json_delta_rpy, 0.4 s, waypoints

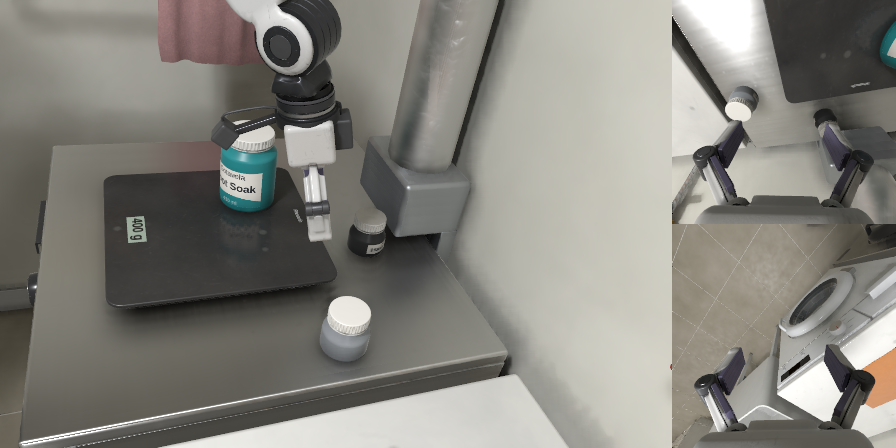R 680 -247 149, 0 0 -100, 0 100 0, 96. L 649 497 139, 17 12 -98, -52 85 1, 96. Camera 871 -25 528, -29 76 -58, 89 44 14

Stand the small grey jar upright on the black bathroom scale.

{"right": {"position": {"x": 0.6, "y": -0.3, "z": -0.5}, "rotation": {"roll": 0.1, "pitch": 0.0, "yaw": 0.0}}, "left": {"position": {"x": 78.3, "y": -52.3, "z": -52.2}, "rotation": {"roll": 2.5, "pitch": -5.5, "yaw": 13.6}}}
